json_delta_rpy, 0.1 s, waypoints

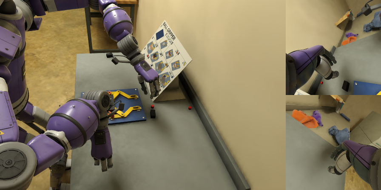R 341 -361 930, 0 0 -100, 2 -100 0, 28, tips 15 25 124, 24 68 125, 6 69 125, -10 40 66. L 544 -128 1008, 19 -21 -96, -53 80 -28, 27, tips 15 -26 124, 24 -67 125, 7 -68 125, -10 -41 66. Base. Camera 343 -684 1575, 21 68 -70, 97 -20 10

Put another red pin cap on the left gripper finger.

{"right": {"position": {"x": 0.6, "y": 0.6, "z": -0.2}, "rotation": {"roll": 0.0, "pitch": 0.1, "yaw": 0.5}, "thumb": {"thumb_x": -0.4, "thumb_y": 0.1, "thumb_z": 0.2}, "index": {"index_x": 0.5, "index_y": -0.8, "index_z": 0.0}, "middle": {"middle_x": 0.0, "middle_y": 0.1, "middle_z": 0.0}, "ring": {"ring_x": 0.0, "ring_y": 0.0, "ring_z": -0.5}}, "left": {"position": {"x": -13.5, "y": 33.4, "z": -30.0}, "rotation": {"roll": 9.1, "pitch": 7.6, "yaw": 3.0}, "grip": 0.29, "thumb": {"thumb_x": 0.1, "thumb_y": 0.0, "thumb_z": 0.0}, "index": {"index_x": 0.0, "index_y": 0.8, "index_z": -0.4}, "ring": {"ring_x": 0.0, "ring_y": 0.0, "ring_z": -0.5}}, "base": {"forward": 0.2, "left": -0.1, "turn_left": 0.0}}
